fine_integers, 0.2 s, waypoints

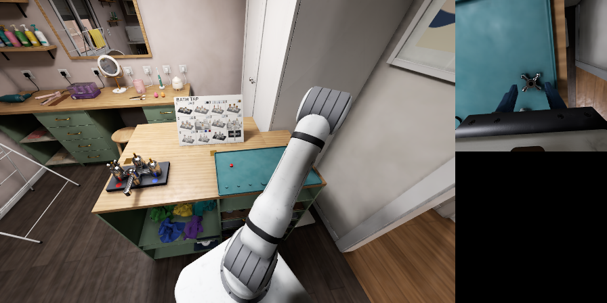R 289 -544 52, 0 2 -100, -48 -88 -1, 52. Base. Head -31 43. Camera -5 106 657, 63 -38 -68, -51 -86 0
28859,-54363,5200,-30300,7760,115,5193,0,0,0,-5390,7447

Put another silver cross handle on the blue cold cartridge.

28915,-54276,4681,-30343,7760,108,5193,-12,-5,0,-5372,7446
